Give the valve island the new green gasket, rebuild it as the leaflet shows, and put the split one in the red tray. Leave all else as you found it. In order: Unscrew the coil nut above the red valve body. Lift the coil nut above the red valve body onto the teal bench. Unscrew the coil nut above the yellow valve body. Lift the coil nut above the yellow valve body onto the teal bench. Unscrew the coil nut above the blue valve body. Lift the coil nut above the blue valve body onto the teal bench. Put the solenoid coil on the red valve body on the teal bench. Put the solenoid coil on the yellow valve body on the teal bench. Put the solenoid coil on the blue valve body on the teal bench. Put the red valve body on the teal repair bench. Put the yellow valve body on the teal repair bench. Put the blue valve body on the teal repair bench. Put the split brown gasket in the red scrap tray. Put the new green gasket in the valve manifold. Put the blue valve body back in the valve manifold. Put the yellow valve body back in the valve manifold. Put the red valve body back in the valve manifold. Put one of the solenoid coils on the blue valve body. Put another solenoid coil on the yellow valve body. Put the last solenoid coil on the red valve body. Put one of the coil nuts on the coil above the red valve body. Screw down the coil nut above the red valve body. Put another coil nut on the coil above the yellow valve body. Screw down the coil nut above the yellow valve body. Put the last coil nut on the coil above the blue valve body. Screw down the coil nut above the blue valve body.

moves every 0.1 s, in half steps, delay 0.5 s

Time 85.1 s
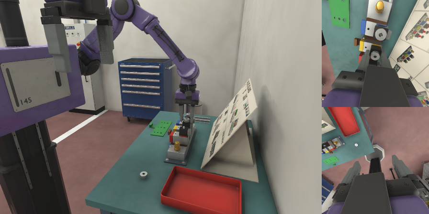C520 R464515345501600501452501412094e384473322 L526589443500600500592500462034e467476459

L500500500500634500500
L500500500500634500500
L500500500500636500500
L498500499500636500500e512536560
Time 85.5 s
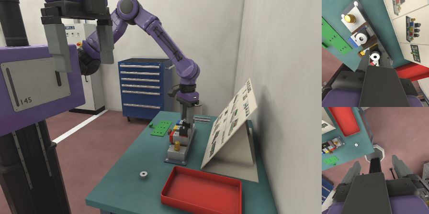C520 R464515345501600501452501412094e384473322 L526589443500600499538499408034e470478470

L498500499500636500500
L500500500500636500500
L502500501500636500500e510544552
L502500501500636500500
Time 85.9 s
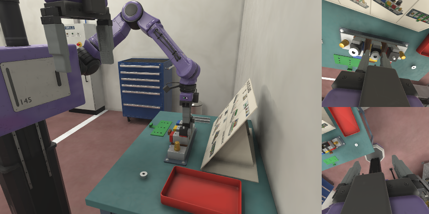C520 R464514345501600501452501412094e384473322 L525589443500600500453500412034e473482483

L500500500500636500500
L500500500500636500500
L500500500500634500500e506542538
L500500500498634499500
